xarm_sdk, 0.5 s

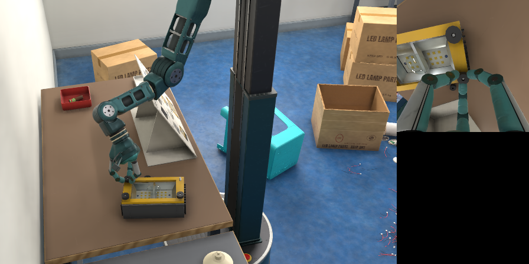R 406 264 96, -1 -1 -100, 60 -80 0, 18, tips 0 -17 153, 16 9 152, -15 9 152. Base. Camera 463 1443 1117, -20 -79 -58, -97 25 0
arm.set_servo_cartesian([405.5, 263.6, 95.6, 179.8, 0.6, 37.1])
arm.set_gripper_position(105)
arm.move_thumb(0.0, -16.8, 152.5)
arm.move_index(15.6, 9.0, 152.4)
arm.move_middle(-15.1, 8.7, 152.3)
base.move(0.0, 0.0, 0.0)

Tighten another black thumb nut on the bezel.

arm.set_servo_cartesian([404.8, 263.5, 94.6, 180.2, 0.3, -8.8])
arm.set_gripper_position(19)
arm.move_thumb(0.0, 1.0, 144.0)
arm.move_index(-4.7, -3.2, 140.3)
arm.move_middle(3.9, -3.3, 140.3)
base.move(-0.1, 0.0, 0.0)
